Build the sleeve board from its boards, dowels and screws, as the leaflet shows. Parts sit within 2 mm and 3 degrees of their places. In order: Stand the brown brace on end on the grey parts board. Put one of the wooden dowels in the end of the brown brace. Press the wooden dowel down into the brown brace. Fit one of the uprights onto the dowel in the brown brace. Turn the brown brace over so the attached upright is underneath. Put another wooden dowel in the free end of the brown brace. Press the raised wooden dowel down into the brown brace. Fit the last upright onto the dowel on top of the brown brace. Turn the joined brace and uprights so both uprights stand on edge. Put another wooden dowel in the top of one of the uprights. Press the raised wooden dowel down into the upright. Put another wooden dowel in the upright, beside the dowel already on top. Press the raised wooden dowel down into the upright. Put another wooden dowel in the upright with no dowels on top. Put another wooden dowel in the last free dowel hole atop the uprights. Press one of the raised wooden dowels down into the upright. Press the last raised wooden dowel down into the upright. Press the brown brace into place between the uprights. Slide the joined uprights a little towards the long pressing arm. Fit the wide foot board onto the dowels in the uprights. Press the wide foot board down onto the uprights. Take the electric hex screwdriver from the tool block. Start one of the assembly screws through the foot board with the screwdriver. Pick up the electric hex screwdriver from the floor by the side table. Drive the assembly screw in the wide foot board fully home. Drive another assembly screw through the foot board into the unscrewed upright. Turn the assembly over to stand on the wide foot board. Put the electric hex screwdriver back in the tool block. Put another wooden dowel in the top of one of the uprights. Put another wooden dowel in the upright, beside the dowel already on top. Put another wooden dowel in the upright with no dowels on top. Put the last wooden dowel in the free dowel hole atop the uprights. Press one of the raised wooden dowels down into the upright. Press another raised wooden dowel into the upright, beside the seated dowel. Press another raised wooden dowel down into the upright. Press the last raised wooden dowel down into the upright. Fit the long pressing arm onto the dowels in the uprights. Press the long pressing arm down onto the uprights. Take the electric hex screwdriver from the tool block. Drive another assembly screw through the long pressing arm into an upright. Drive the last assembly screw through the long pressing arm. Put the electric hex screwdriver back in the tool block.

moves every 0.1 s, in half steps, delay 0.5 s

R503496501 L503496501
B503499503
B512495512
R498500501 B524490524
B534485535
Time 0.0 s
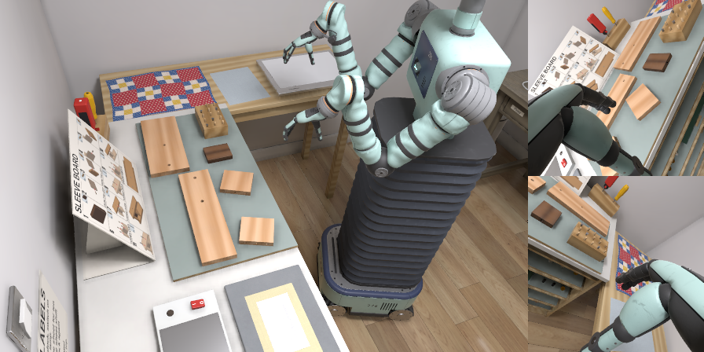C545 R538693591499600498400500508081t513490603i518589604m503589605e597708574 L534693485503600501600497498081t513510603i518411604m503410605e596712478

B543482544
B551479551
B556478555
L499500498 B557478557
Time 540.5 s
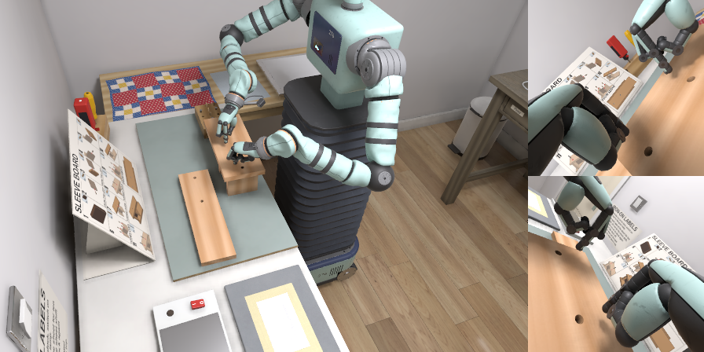C545 R474718505493594465449467421000t518537567i515539604m505537562e475682611 L485715479471594514595531491000t518463568i514460604m505463562e589708460

R496490505502502499500 L502496503
R488480507503508498500 L503494505
R481468511505512497500e487476498 L507492508
R469458518506516494500 L510490508
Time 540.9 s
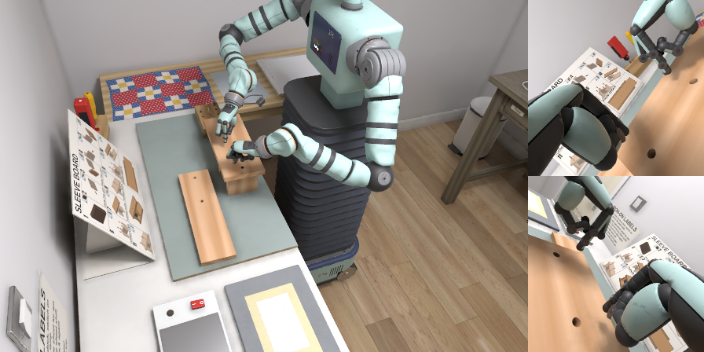C545 R474718505493594465449467421000t518537567i515539604m505537562e475682611 L485715479471594514595531491000t518463568i514460604m505463562e589708459

R456452524506520494500 L512490509e505504504
R446456530509524495500 L515488510
R434464534510524494500 L514488512
R428468535508524493500 L513490514
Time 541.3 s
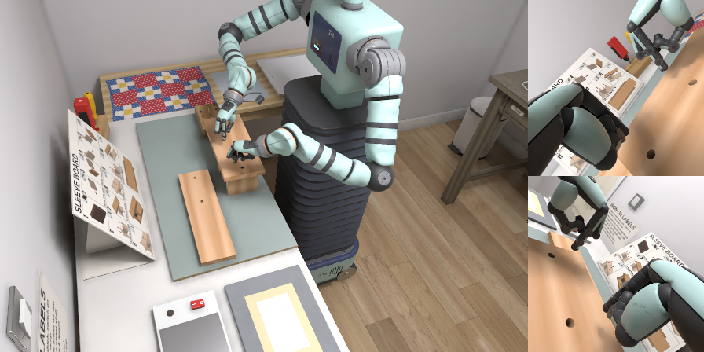C545 R472715506493594467445469422000t518537567i515539604m505537562e473679611 L486714480471594514595531491000t518463568i514460604m505463562e589708459

R426468536508526493500 L512492512
R428470535509526495500 L508492509
R427470534509524495500e489460502 L506494506
R429472533510524494500
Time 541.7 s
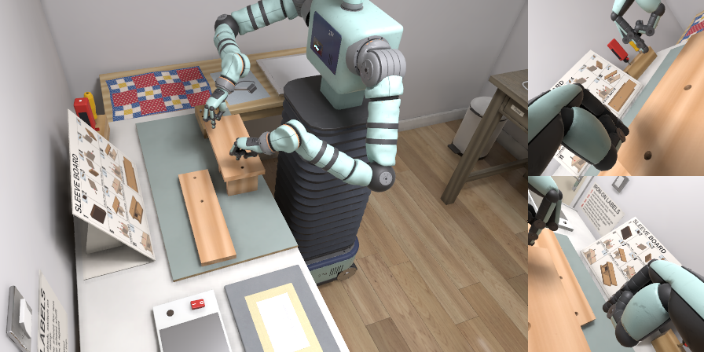C545 R459705513493597475431477432000t518537567i515539604m505537562e469671613 L488712482470594514595531491000t518463568i514460604m505463562e591708460

R429472537510524494500
R429472537509524495500
R427472538509524495500
R430474539509524495500
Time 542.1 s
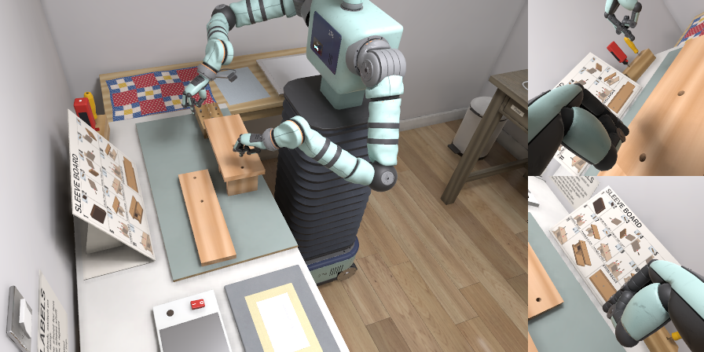C545 R444700520493598482419484444000t518537567i515539604m505537562e467663615 L490711483471594514595531491000t518463568i514460604m505463562e592708460

R432472535509524495500
R438474532507522496500
R451478527505518497500
R464482519505514497500
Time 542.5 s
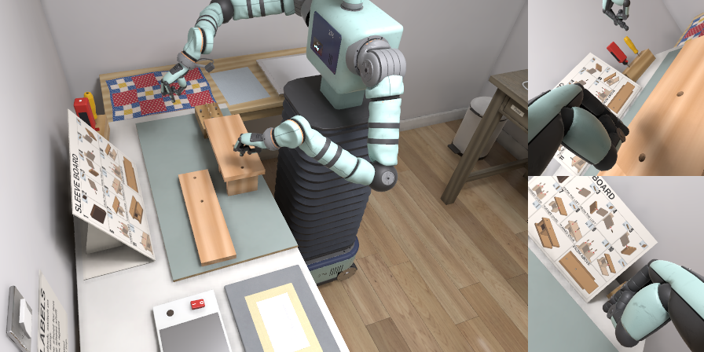C545 R428694528496599490409492459000t518537567i515539604m505537562e466656614 L490711483471594514595531491000t518463568i514460604m505463562e592708460

R478490513504510500500
R489494509
R496496505
L502496503
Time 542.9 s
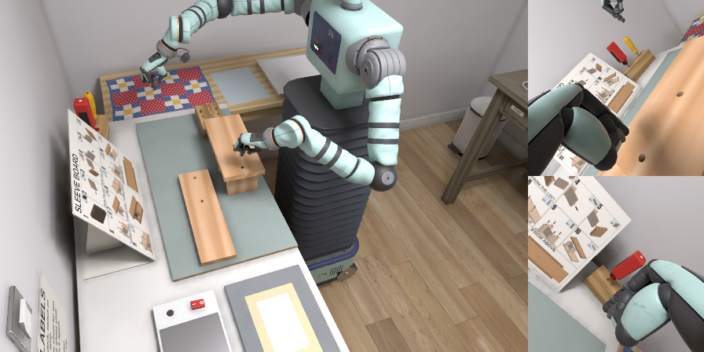C545 R413688536500600496403499476000t518537567i515539604m505537562e465651610 L490711484471594514595531491000t518463568i514460604m505463562e592708460

hold
hold
hold
hold
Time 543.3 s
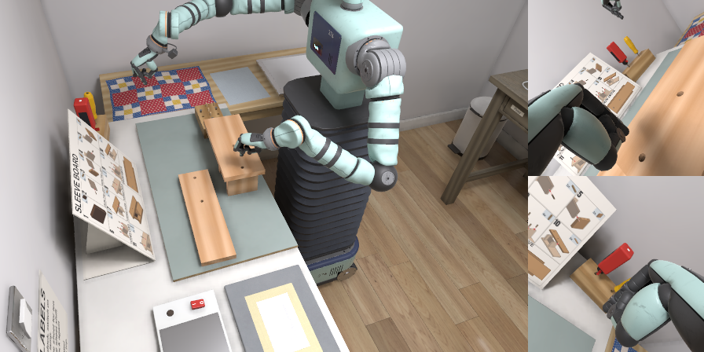C545 R409687538500600498402500480000t518537567i515539604m505537562e465650609 L490711483471594514595531491000t518463568i514460604m505463562e592708460

hold
R504498502
hold
R503496501
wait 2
Rt500500505i500504501m500500503
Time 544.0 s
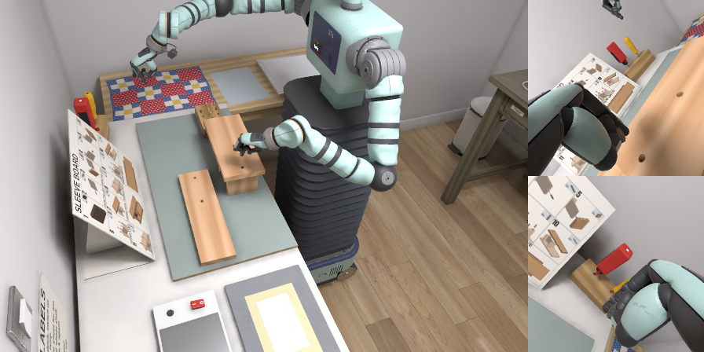C545 R409687538500600498402499480000t518537567i515539604m505537562e465650609 L490711484471594514595531491000t518463568i514460604m505463562e592708460

Rt499494523i498522504m499501516
Rt496475536i500536503m498524537
Rt495456531i502543500m498546539
Rt497460516i504532496m499545526
Rt499474502i502516497
Rt500489498i502507498m500511500
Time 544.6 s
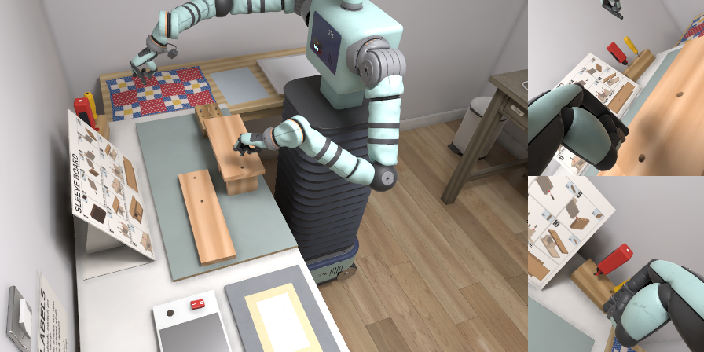C545 R409687538500600498402499480000t517537574i514543605m505536567e465650608 L490711484471594514595531491000t518463568i514460604m505463562e592708460

Rt499494498i501506498m500509499
hold
R502498503 L501496502500502500500
R501498506t500499500i501505498 L499496503 B500500501
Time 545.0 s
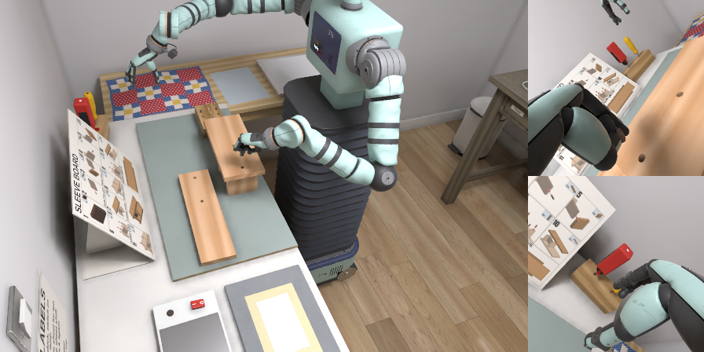C545 R409687538500600498402499480075t513494604i516582606m503582606e465650608 L490711484471594514595531491000t518463568i514460604m505463562e592708460

R502496511500502500500 L499498505 B500500503
R501496513 L497498506500502500500 B500500504
R500498516500502500500 L495496507 B500500506
R499498519500504500500 L494496510500502500500 B500500507
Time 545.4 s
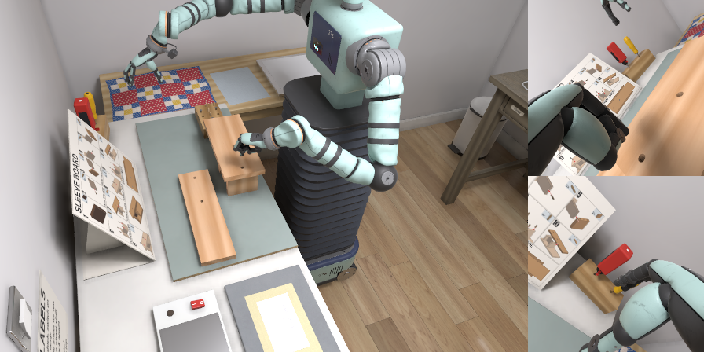C545 R409687538500600498402499480081t513490603i517585606m503589605e465650609 L490711484471594515595531490000t518463568i514460604m505463562e592708460

R500496521 L494498513500504500500 B501500508
R500496523500504500500 L492498514500504500500 B501500509
R497498527 L489496513500504500500 B500500511
R498498529500504500500 L489496516500506500500 B500501512
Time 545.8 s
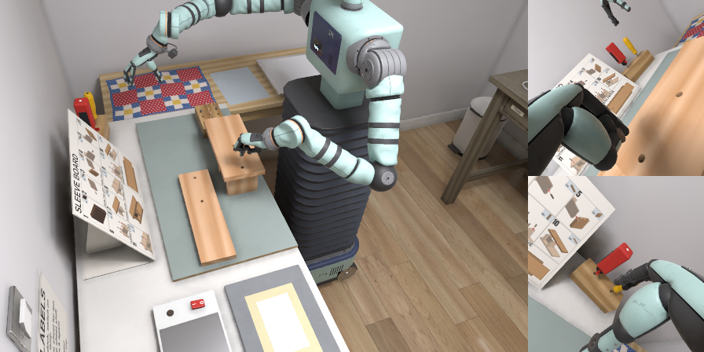C545 R409687538500600498402499480081t513489603i518585605m503589605e464650609 L490711484471595515595531491000t518463568i514460604m505463562e592708460

R499496533500506500500 L490496518500506500500 B501501513
R499496533500506500500 L487498517500506500500 B501500514
R496496537500506500500 L485498518500506500500 B500500515
R498498540499506498500 L484496521500506500500 B500500516
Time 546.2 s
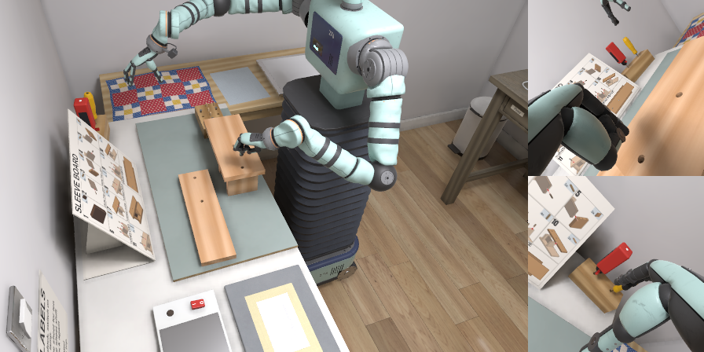C545 R409687538500600498402499480081t513490603i518585605m503589605e463650610 L490711484471595515595530490000t518463568i514460604m505463562e591708461

R498498543499508498500 L484496524500506500500e475506508 B501500517
R496496544500508500500 L484496524500506500500 B501501518
R496496544500508500500 L481496523498508501500 B501501519
R499498545502508499500 L482498525500508500500 B501500520
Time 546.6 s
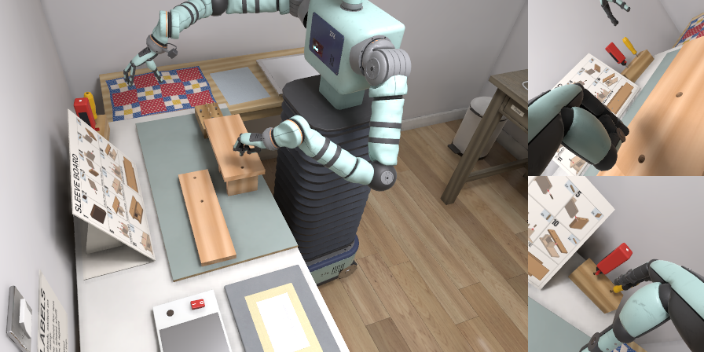C545 R409687538500600498402499480081t513490603i518585605m503589605e460650611 L490711484471595515595530490000t518463568i514460604m505463562e591708461

R498496548502508499500 L480498526500508500500 B501500521
R496496553500508500500 L481496527500510500500 B501500521
R496498553500510500500 L479496528501510502500 B501501522
R496498553500510500500 L478498529501508502500 B500501523
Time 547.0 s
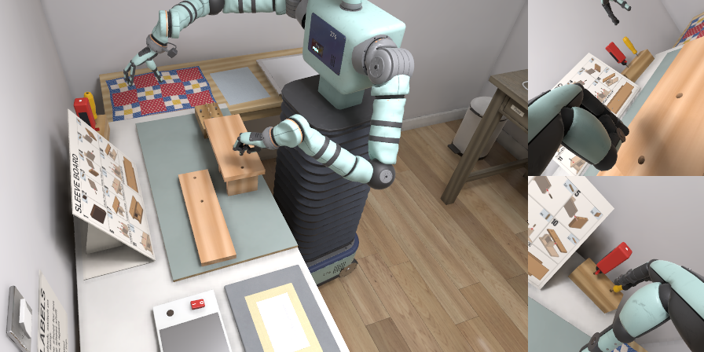C545 R409687539500600497402499481081t513490603i518585605m503589605e457650613 L490711484471595514595530490000t518463568i514460604m505463562e591709463

R496496553500510500500 L478496527500508500500 B500500523
R497496555500510500500 L479496528500510500500 B501500523
R496496556502510499500 L478496529500510500500 B501501523
R496498556502508499500e507484540 L477498528500510500500e468502509 B501501524
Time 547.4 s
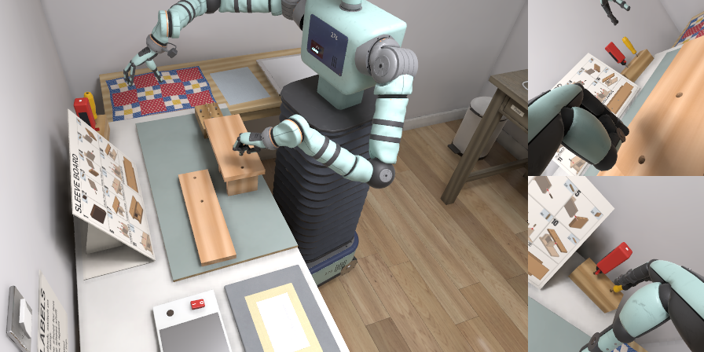C545 R409687539500600498402500481081t513490603i518585605m503589605e454649614 L490711484471595515595530490000t518463568i514460604m505463562e591709464

R496496556500510500500 L477498528500510500500 B501500524
R497496555500510500500 L478496529501510502500 B501500524
R497496558502510499500 L479496531501510502500 B501501524
R497496558502510499500 L478496529498510501500 B501501524
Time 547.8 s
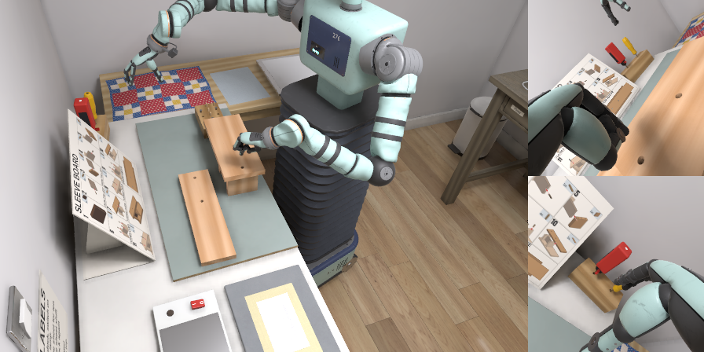C545 R409687539500600498402500481081t513490603i518585605m503589605e452648615 L490711484472595515595530490000t518463568i514460604m505463562e591709466

R497496555500510500500 L479496528500508500500 B501500524
R499498554500510500500 L479496528500508500500 B501500524
R497496555500508500500 L478498529500510500500 B501500523
R496496553500508500500 L478498527500510500500 B501501523
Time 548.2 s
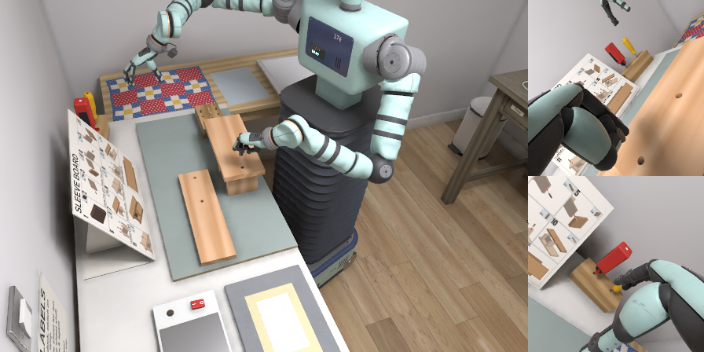C545 R409687539500600498402500481081t513490603i518585605m503589605e449644616 L490711484471595515595530490000t518463568i514460604m505463562e592709469

R496498553502510499500 L478496527500510500500 B501501523
R499496549502510499500 L480496526501508502500 B501500522
R498496548500508500500 L482498525501508502500 B501500521
R497496550500508500500 L483498526500508500500 B501501521
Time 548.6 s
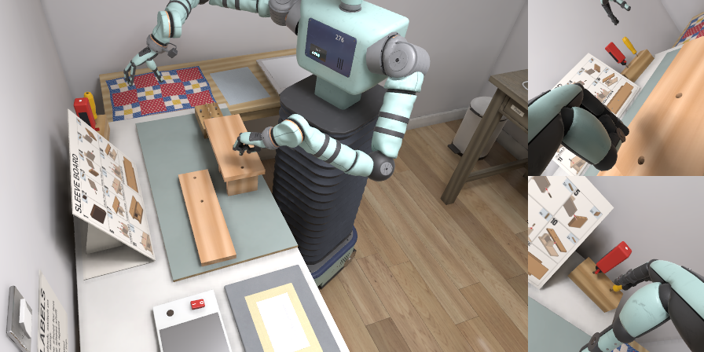C545 R409687539500600497402499480081t513490603i518585605m503589605e447642617 L489711484472595515595530490000t518463568i514460604m505463562e592708470

R498496548500508500500 L482496525500508500500e476498510 B500501520
R499496545500508500500 L483496522500508500500 B500500519
R499494545502508499500 L485496522498508501500 B501500519
R498496540502508499500 L485496522498508501500 B501500518
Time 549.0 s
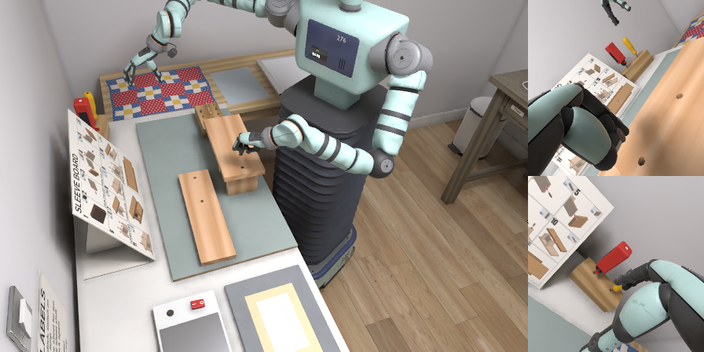C545 R409687539500600498402500481081t513490603i518585605m503589605e446638616 L489711484472595515595530490000t518463568i514460604m505463562e592707472

R498498536500508500500 L485498518501506502500 B501500516
R498496536501506502500 L487498517501506502500 B501500515
R500494532500506500500 L488496519500506500500 B500501515
R500496532500506500500 L490496518500504500500 B500501514
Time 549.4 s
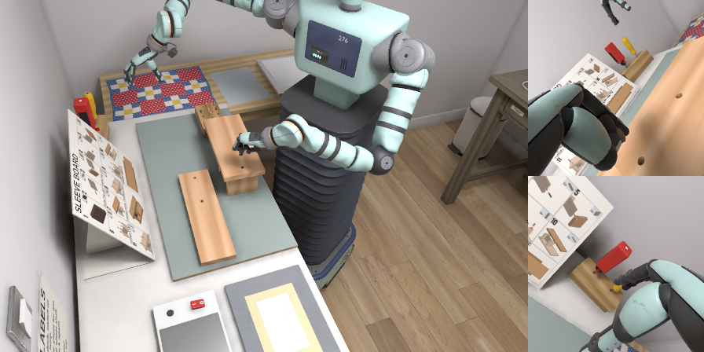C545 R409687539500600498402500481081t513490603i518585605m503589605e446634616 L490711484472595514595530490000t518463568i514460604m505463562e592706475

R501496530500504500500 L493496516500504500500 B501500512
R502496527500504500500 L492496514500506500500 B501500511
R500498523500504500500 L490498511 B500500510
R498496520502504499500 L493498509500502500500 B500500509
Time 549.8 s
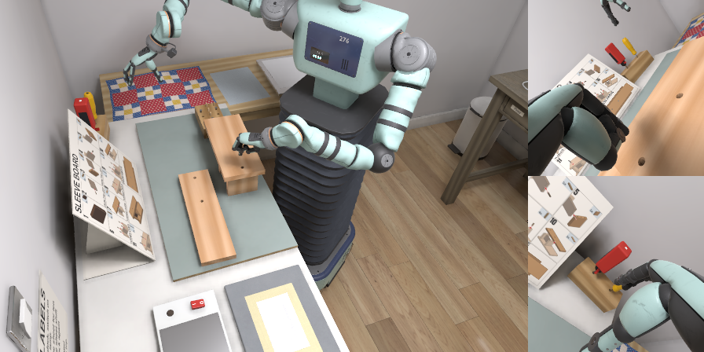C545 R409687539500600498402500481081t513490603i518585605m503589605e446630615 L489711484471595515595530490000t518463568i514460604m505463562e593705476

R501496518 L497496511500502500500 B500500507
R504496514501502502500 L498496508501504502500 B500500506
R504496511 L499496505 B500500505
R502496508500502500500 L500496504 B500500503
